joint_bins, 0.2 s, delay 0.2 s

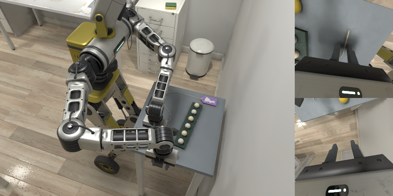R joints 100 67 -101 92 -86 88 -67, 454 -388 172, 0 0 -100, 100 2 0, 42. L joints 78 -22 -109 61 -93 73 -4, 357 -177 17, 0 0 -100, -100 -2 0, 22. Torso joints 420. Base. Camera 534 -743 1021, -23 59 -77, 93 36 0

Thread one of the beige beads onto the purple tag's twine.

128 128 128 127 128 128 127 97 126 127 127 125 128 127 127 51 128 128 128 128
